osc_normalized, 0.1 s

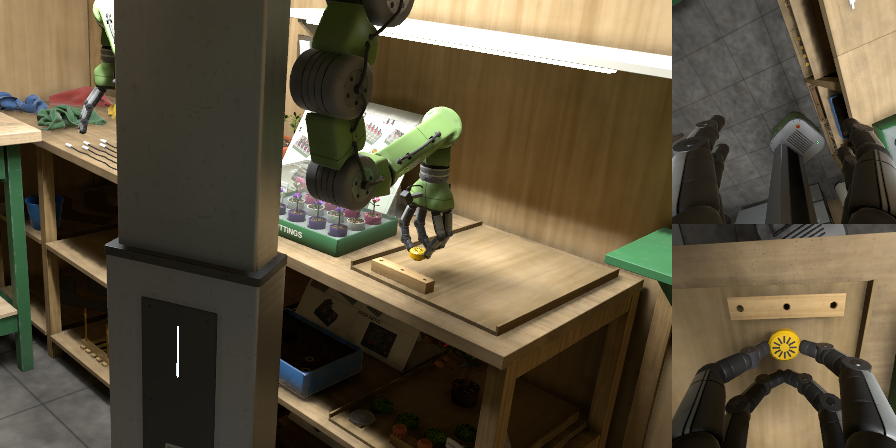R 333 -291 912, 0 0 -100, 46 89 0, 29, tips 18 -21 146, 18 24 146, -18 4 145, -18 -5 145. L 332 461 1064, 0 0 -100, 64 -77 0, 126, tips 18 74 147, 18 -74 147, -18 -74 147, -18 74 147. Base. Camera -1144 -560 1473, 90 29 -33, 33 -94 8

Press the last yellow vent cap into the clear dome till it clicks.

[0.047, 0.064, 0.066, -0.009, -0.003, 0.006, 0.77, 0.000, 0.000, 0.000, 0.000, 0.000, 0.000, 0.000, 0.000, 0.000, 0.000, 0.000, 0.000, 0.000, 0.000, 0.000, 0.000, 0.000, 0.000, -1.00, 0.000, 0.000, 0.000, 0.000, 0.000, 0.000, 0.000, 0.000, 0.000, 0.000, 0.000, 0.000, 0.000, 0.000, 0.000]
